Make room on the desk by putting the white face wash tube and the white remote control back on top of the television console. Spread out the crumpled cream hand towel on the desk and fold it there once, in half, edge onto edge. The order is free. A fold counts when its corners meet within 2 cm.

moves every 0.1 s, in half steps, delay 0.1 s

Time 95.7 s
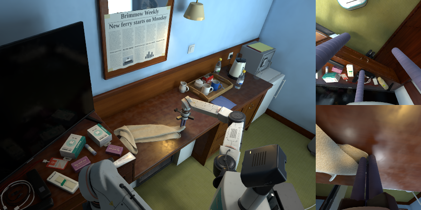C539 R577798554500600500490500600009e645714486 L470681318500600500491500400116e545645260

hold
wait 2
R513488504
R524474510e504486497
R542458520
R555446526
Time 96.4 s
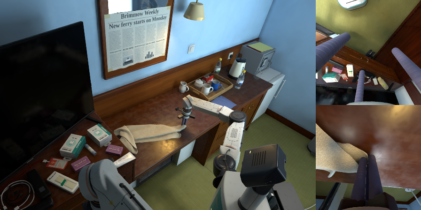C539 R582793557500600500490500600009e647711485 L470681318500600500491500400116e545645259

R568446532500506500500
R575450539500512500500
R582456544500516500500
R586464545502518500500
R588468547502520500500
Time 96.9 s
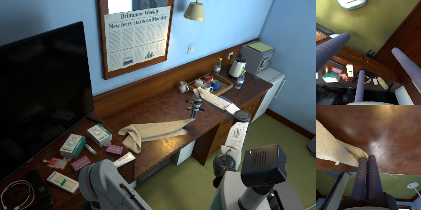C539 R605780570500600500503500600009e650708483 L470681318500600500491500400116e545645259

R590468546502520500500
R590468546500520498500
R588466547500520498500
R576458545502522500500
R565448540504522499500
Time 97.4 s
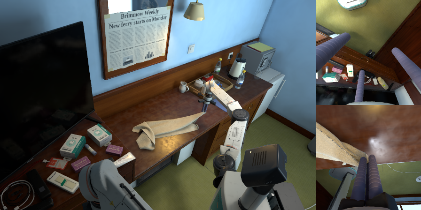C539 R626772582499600500521501598009e645707485 L470681318500600500491500400116e545645259

R546446531506526499500
R528448522508532501500
R513446518510536500500
R506442515510536500500
R500438514510534500500e486474500
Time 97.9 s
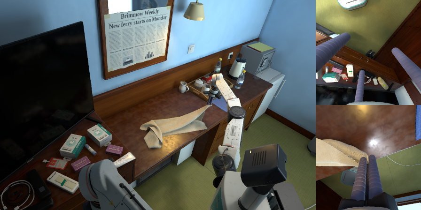C539 R632758589500600507549494587009e641703487 L470681318500600500491500400116e545645259

R496434513511536502500e486472500
R496434513511536502500e484476501
R498434512511534502500
R496436511509534503500
R495442509509532503500
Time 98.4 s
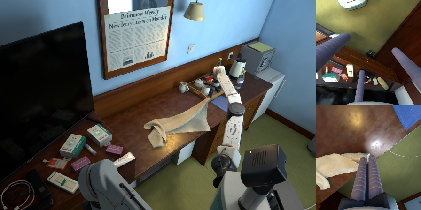C539 R631740593501599515575489565009e636695487 L470681318500600500491500400116e545645259

R497454507509524503500
R501466506506516501500
R500482502502508502500
R500494498
hold
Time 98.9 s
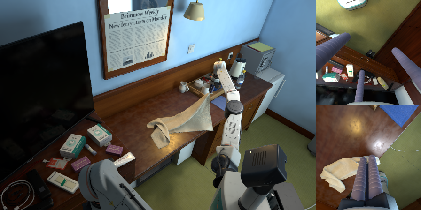C539 R630733595502598519584488553009e633693487 L470681318500600500491500400116e545645259

hold
hold
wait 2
R503498495
hold
hold
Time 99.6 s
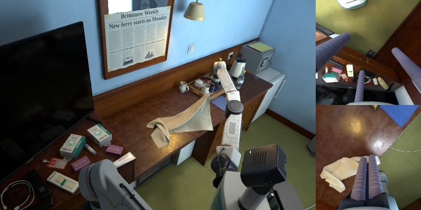C539 R630733594502598519584488554009e634693487 L470681318500600500491500400116e545645259

hold
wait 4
R492498503502506502500
R482500511507512503500
R467504521509518507500
R454506532514524510500
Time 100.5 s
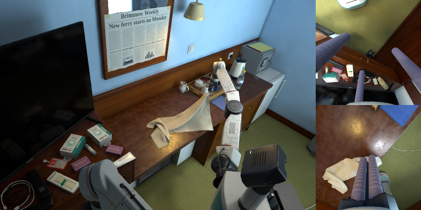C539 R626733597501597522588488546009e632694488 L470681318500600500491500400116e545645259

R447508537516528512500
R444506539516530514500
R444506539516530514500
R444508541518530513500
R446510541518530513500
